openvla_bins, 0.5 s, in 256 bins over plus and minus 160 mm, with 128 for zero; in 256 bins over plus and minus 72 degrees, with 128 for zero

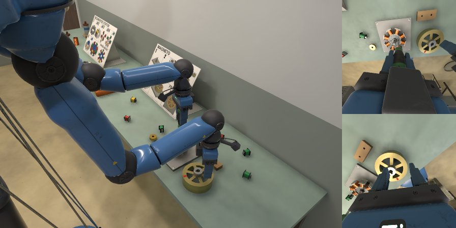R 133 203 952, 0 81 58, -2 58 -81, 55. L 43 21 1047, 0 81 59, 34 55 -76, 30. Base. Camera 836, 1 -81 -59

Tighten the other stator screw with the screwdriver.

128 128 128 128 128 128 148 126 129 126 128 213 189 1 128 128 128
